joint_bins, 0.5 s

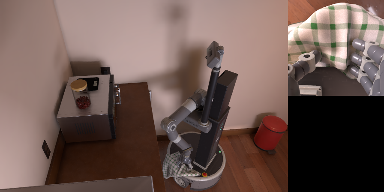R joints -78 97 14 115 35 -40 65, 5 229 289, 0 1 -100, 100 0 0, 59, tips 0 -42 176, 30 40 178, 0 40 178, -30 39 178. Torso joints 607. Camera -479 1373 2166, 50 -58 -64, -77 -64 -1

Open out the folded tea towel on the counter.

128 128 128 128 128 128 128 80 128 130 128 128 126 128 128 125 128 128 126 128 128
